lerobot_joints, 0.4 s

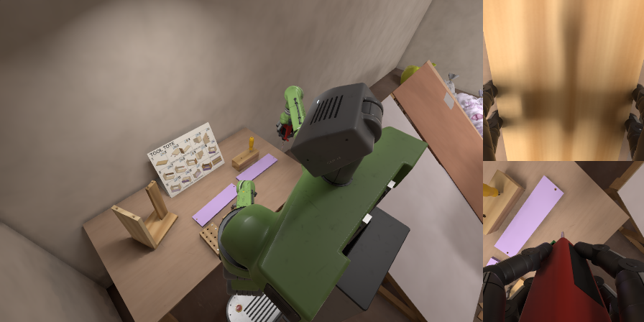R joints 39 10 90 10 50 -137 151, 466 -517 334, 1 -4 -100, -75 -66 2, 21, tips 19 -18 145, 18 19 146, -18 16 145, -18 -16 145. L joints -47 0 63 7 24 -83 71, 384 -125 18, 0 0 -100, -100 0 0, 126, tips 18 77 145, 18 -74 146, -18 -74 146, -18 77 145. Torso joints 836. Base. Camera -35 359 1158, 47 -49 -74, -70 -71 3
{"right_j1.pos": 39.0, "right_j2.pos": 10.0, "right_j3.pos": 89.8, "right_j4.pos": 9.6, "right_j5.pos": 50.3, "right_j6.pos": -136.8, "right_j7.pos": 150.9, "right_grip.pos": 16, "right_thumb_x.pos": 18.7, "right_thumb_y.pos": -18.0, "right_thumb_z.pos": 145.4, "right_index_x.pos": 18.4, "right_index_y.pos": 18.6, "right_index_z.pos": 146.0, "right_middle_x.pos": -18.4, "right_middle_y.pos": 16.2, "right_middle_z.pos": 145.3, "right_ring_x.pos": -18.4, "right_ring_y.pos": -16.3, "right_ring_z.pos": 145.3, "left_j1.pos": -46.7, "left_j2.pos": 0.0, "left_j3.pos": 63.1, "left_j4.pos": 6.7, "left_j5.pos": 24.0, "left_j6.pos": -82.6, "left_j7.pos": 70.6, "left_grip.pos": 100, "left_thumb_x.pos": 18.2, "left_thumb_y.pos": 76.8, "left_thumb_z.pos": 144.5, "left_index_x.pos": 18.4, "left_index_y.pos": -74.0, "left_index_z.pos": 145.7, "left_middle_x.pos": -18.4, "left_middle_y.pos": -74.0, "left_middle_z.pos": 145.6, "left_ring_x.pos": -18.4, "left_ring_y.pos": 76.8, "left_ring_z.pos": 144.6, "t1.pos": 835.5, "forward.pos": 0.0, "left.pos": 0.0, "turn_left.pos": 0.0}

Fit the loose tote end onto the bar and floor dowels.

{"right_j1.pos": 39.0, "right_j2.pos": 10.4, "right_j3.pos": 90.8, "right_j4.pos": 8.3, "right_j5.pos": 50.4, "right_j6.pos": -137.0, "right_j7.pos": 151.0, "right_grip.pos": 5, "right_thumb_x.pos": 15.7, "right_thumb_y.pos": 16.1, "right_thumb_z.pos": 125.4, "right_index_x.pos": 28.4, "right_index_y.pos": -30.4, "right_index_z.pos": 111.0, "right_middle_x.pos": -11.4, "right_middle_y.pos": -31.8, "right_middle_z.pos": 105.3, "right_ring_x.pos": -10.4, "right_ring_y.pos": 31.6, "right_ring_z.pos": 106.3, "left_j1.pos": -42.6, "left_j2.pos": -5.7, "left_j3.pos": 71.2, "left_j4.pos": 14.8, "left_j5.pos": 29.3, "left_j6.pos": -96.1, "left_j7.pos": 73.7, "left_grip.pos": 95, "left_thumb_x.pos": 18.3, "left_thumb_y.pos": 53.5, "left_thumb_z.pos": 150.5, "left_index_x.pos": 18.4, "left_index_y.pos": -37.6, "left_index_z.pos": 152.3, "left_middle_x.pos": -18.4, "left_middle_y.pos": -39.8, "left_middle_z.pos": 152.1, "left_ring_x.pos": -18.4, "left_ring_y.pos": 37.7, "left_ring_z.pos": 151.8, "t1.pos": 832.0, "forward.pos": 0.0, "left.pos": 0.0, "turn_left.pos": 0.0}
